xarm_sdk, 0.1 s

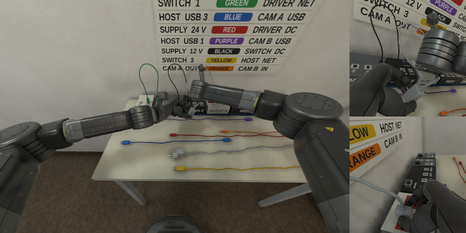R 712 -214 92, 69 -9 -71, -4 -100 8, 8, tips 17 31 124, 16 61 126, 6 45 63, -10 43 56, -22 42 50. L 544 -63 113, 3 -85 -52, -100 -1 -4, 19, tips 14 -29 124, 24 -63 125, 5 -63 125, -10 -43 56, -22 -42 51. Base. Head 0 35. Camera 165 0 465, 71 0 -70, 0 -100 0
right.set_servo_cartesian([711.7, -214.1, 91.9, 173.6, -44.0, 1.9])
right.set_gripper_position(69)
right.move_thumb(17.0, 30.5, 123.6)
right.move_index(15.8, 61.3, 125.9)
right.move_middle(6.4, 45.3, 63.0)
right.move_ring(-10.3, 43.1, 55.5)
right.move_little(-22.0, 42.2, 50.4)
left.set_servo_cartesian([543.9, -63.0, 112.7, -175.1, -58.7, -93.6])
left.set_gripper_position(168)
left.move_thumb(14.4, -29.3, 124.3)
left.move_index(23.6, -63.5, 125.1)
left.move_middle(5.1, -63.1, 124.8)
left.move_ring(-9.9, -43.0, 56.1)
left.move_little(-21.9, -41.8, 50.6)
base.move(0.0, 0.0, 0.0)
head.move(0.1, 35.0)

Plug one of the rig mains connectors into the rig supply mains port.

right.set_servo_cartesian([710.1, -213.5, 86.6, 173.6, -43.7, 1.9])
right.set_gripper_position(0)
right.move_thumb(19.0, 51.5, 115.9)
right.move_index(19.6, 38.1, 117.0)
right.move_middle(6.3, 45.4, 63.1)
right.move_ring(-10.6, 43.4, 55.4)
right.move_little(-21.5, 42.1, 50.3)
left.set_servo_cartesian([544.7, -63.2, 113.2, -175.4, -58.7, -93.3])
left.set_gripper_position(34)
left.move_thumb(19.8, -52.6, 116.3)
left.move_index(21.7, -53.0, 121.5)
left.move_middle(5.5, -52.4, 120.2)
left.move_ring(-10.0, -42.8, 56.0)
left.move_little(-21.5, -41.8, 50.5)
